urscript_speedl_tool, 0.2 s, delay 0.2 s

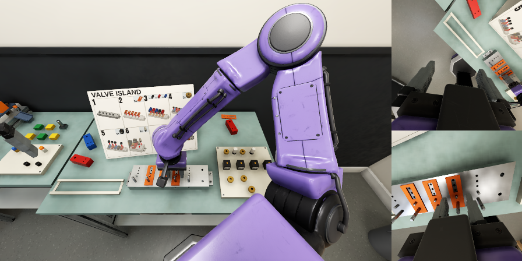R -78 539 255, 0 100 1, 100 0 0, 41. L -447 311 177, 0 100 0, 83 0 56, 94. Base. Head -34 49. Camera 605, 0 75 66, 100 0 0

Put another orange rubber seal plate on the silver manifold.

speedl(in_tool([0.086, 0.101, -0.030, 0.01, -0.03, 0.58]), a=5) # right
rq_move(133) # right
speedl(in_tool([0.000, 0.000, 0.000, 0.00, 0.00, 0.00]), a=5) # left
rq_move(0) # left
set_base([0.000, 0.000, 0.00])
set_head([0.00, 0.00])
